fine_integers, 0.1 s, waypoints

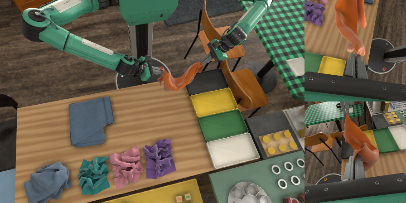R 504 -29 403, 0 84 -54, 100 0 0, 2. L 487 211 383, 1 -56 -83, -100 -4 2, 3. Base. Camera 1034 -239 1293, -39 13 -91, 25 97 3
50422,-2890,40259,-16178,-16162,-8848,200,48721,21115,38265,19281,-18319,5688,282,0,0,0

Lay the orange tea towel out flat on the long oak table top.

50328,-3049,41042,-16429,-16396,-8561,297,48653,21800,37569,18701,-18687,5899,404,1,-12,4
